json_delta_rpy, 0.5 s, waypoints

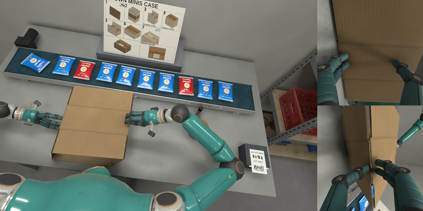R 401 -66 972, -4 82 -57, -2 57 82, 13, tips 0 -11 143, 12 19 147, -12 19 147. L 389 279 862, 4 -94 -34, 2 -34 94, 102, tips 0 61 146, 12 -58 147, -12 -58 147. Base. Camera 92 -134 1745, 47 -5 -88, 11 -99 11

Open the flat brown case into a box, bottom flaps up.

{"right": {"position": {"x": -1.6, "y": 53.4, "z": 8.4}, "rotation": {"roll": 22.8, "pitch": 1.1, "yaw": 0.3}, "grip": 0.15, "thumb": {"thumb_x": 0.0, "thumb_y": -7.6, "thumb_z": 2.6}, "index": {"index_x": 0.0, "index_y": -0.9, "index_z": -0.1}, "middle": {"middle_x": 0.0, "middle_y": -1.0, "middle_z": -0.1}}, "left": {"position": {"x": 0.5, "y": 15.3, "z": 29.3}, "rotation": {"roll": -18.3, "pitch": -0.9, "yaw": -0.1}, "grip": 0.82, "thumb": {"thumb_x": 0.0, "thumb_y": 0.6, "thumb_z": -0.9}, "index": {"index_x": 0.0, "index_y": -1.3, "index_z": -0.1}, "middle": {"middle_x": 0.0, "middle_y": -1.5, "middle_z": -0.1}}, "base": {"forward": -0.1, "left": -0.2, "turn_left": 0.0}}
